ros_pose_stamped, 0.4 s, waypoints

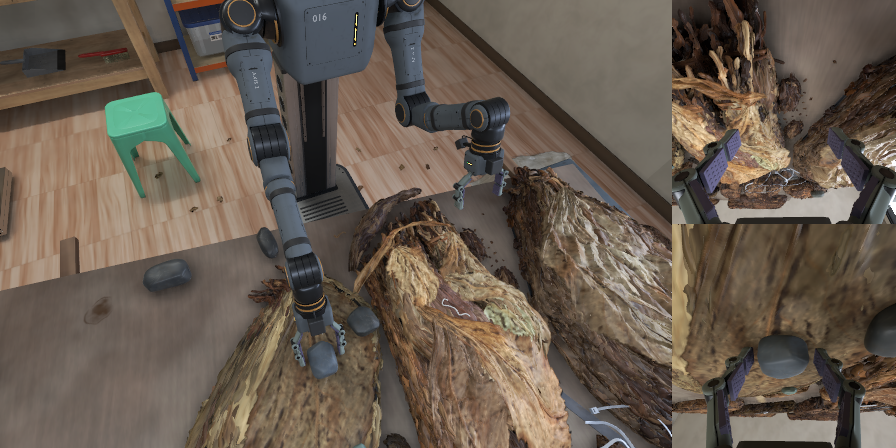R 767 -290 55, 50 -5 -87, 10 99 0, 79. L 591 216 161, 37 0 -93, 0 100 0, 106. Camera 955 -349 896, -50 22 -84, 39 92 2
right_pose: {position: {x: 0.7671, y: -0.2898, z: 0.0550}, orientation: {x: 0.051, y: 0.964, z: -0.012, w: 0.259}}
right_gripper: {position: 0.0786}
left_pose: {position: {x: 0.5908, y: 0.2165, z: 0.1611}, orientation: {x: 0.000, y: 0.982, z: 0.001, w: 0.187}}
left_gripper: {position: 0.1060}

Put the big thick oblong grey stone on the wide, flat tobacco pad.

right_pose: {position: {x: 0.7542, y: -0.2997, z: 0.1115}, orientation: {x: 0.080, y: 0.962, z: -0.022, w: 0.259}}
